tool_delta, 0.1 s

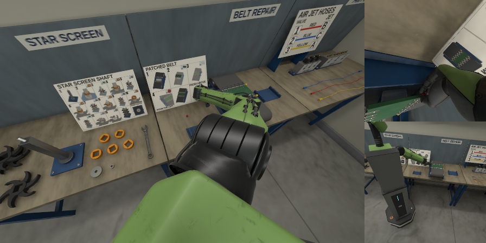R 255 587 645, 93 4 36, -26 77 58, 3, tips 14 38 123, 24 54 125, 6 57 124, -10 43 56. Base. Head -56 56. Camera 697, 0 83 56, 100 0 0

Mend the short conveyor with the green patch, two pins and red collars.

R500500502500500501497t498513495i499497499m499489495r500499501
